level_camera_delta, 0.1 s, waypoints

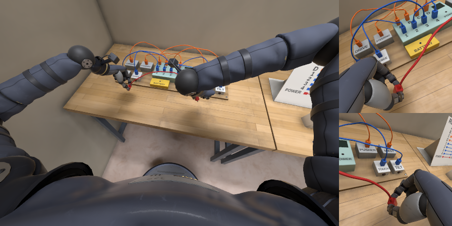R 123 423 343, -4 98 17, 84 -6 54, 3, tips 15 35 124, 17 60 126, 6 45 63, -10 42 56, -22 42 51. L -204 437 416, 24 95 -19, -21 -14 -97, 4, tips 15 -34 125, 15 -61 126, 7 -45 64, -10 -42 57, -22 -41 52. Base. Camera 1297, 0 86 51, 100 0 0

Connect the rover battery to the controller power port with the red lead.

R506494527516513518497t503517494i502484494m500500500r500501500l500500500 L526497508490495476496t501491497i501510497r500502500l500500500 B500500500
